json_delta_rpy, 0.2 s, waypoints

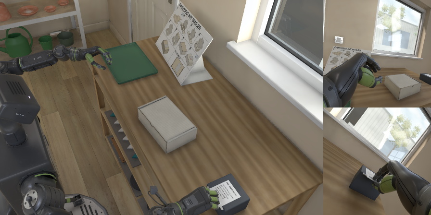R 545 -406 884, 71 -3 -70, 70 -2 71, 3, tips 15 36 124, 21 54 126, 4 55 125, -13 52 123, -28 51 109. L 443 315 1015, 40 -81 -43, -81 -10 -57, 18, tips 15 -30 124, 21 -63 126, 4 -63 126, -13 -64 122, -28 -66 109. Base. Camera 138 -763 1843, 34 62 -71, 88 -47 2

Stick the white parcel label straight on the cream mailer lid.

{"right": {"position": {"x": 0.2, "y": -0.2, "z": -2.7}, "rotation": {"roll": 0.2, "pitch": 0.4, "yaw": 0.0}, "grip": 0.00, "thumb": {"thumb_x": 1.0, "thumb_y": 11.6, "thumb_z": -3.0}, "index": {"index_x": -0.8, "index_y": -7.9, "index_z": -3.1}, "middle": {"middle_x": 0.0, "middle_y": -1.0, "middle_z": -1.0}, "ring": {"ring_x": 1.1, "ring_y": -3.4, "ring_z": -2.1}, "little": {"little_x": 0.1, "little_y": -0.1, "little_z": 0.0}}, "left": {"position": {"x": 0.1, "y": -0.3, "z": 0.1}, "rotation": {"roll": 0.0, "pitch": 0.1, "yaw": 0.0}, "thumb": {"thumb_x": -0.1, "thumb_y": -0.2, "thumb_z": -0.1}, "index": {"index_x": 0.0, "index_y": 0.1, "index_z": 0.0}, "middle": {"middle_x": 0.0, "middle_y": 0.2, "middle_z": -0.1}, "ring": {"ring_x": 0.0, "ring_y": 0.1, "ring_z": 0.0}, "little": {"little_x": -0.1, "little_y": -0.1, "little_z": 0.0}}}
